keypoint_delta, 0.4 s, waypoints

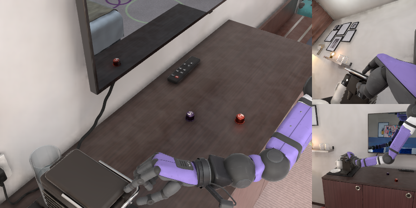R -44 631 425, -81 51 -27, -56 -82 12, 12, tips 15 26 122, 15 70 123, 6 36 87, -9 31 78, -18 32 70. Camera 1779, 0 66 75, 100 0 0

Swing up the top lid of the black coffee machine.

R499499501497494500507510497t500505500i501492499m500500500r500500499l500500500
